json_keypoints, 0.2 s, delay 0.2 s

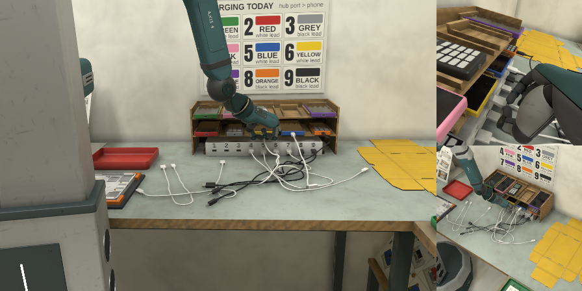R 264 -549 879, 46 -12 -88, -25 -97 0, 0, tips 17 34 107, 19 56 108, 7 44 69. Base. Camera -742 -263 1178, 95 -14 -29, -15 -99 -3
{"arm": {"points": [209.8, -534.3, 984.7, 267.1, -539.2, 878.8, 261.9, -559.0, 878.9], "thumb": [17.5, 34.2, 106.5], "index": [18.5, 55.5, 108.0], "middle": [6.8, 43.8, 68.8]}, "base": [0.0, 0.0, 0.000]}

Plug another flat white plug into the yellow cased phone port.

{"arm": {"points": [211.3, -534.9, 990.7, 268.7, -539.9, 884.9, 263.6, -559.2, 885.0], "thumb": [19.3, 49.3, 98.0], "index": [21.6, 41.5, 98.5], "middle": [6.8, 43.8, 63.9]}}
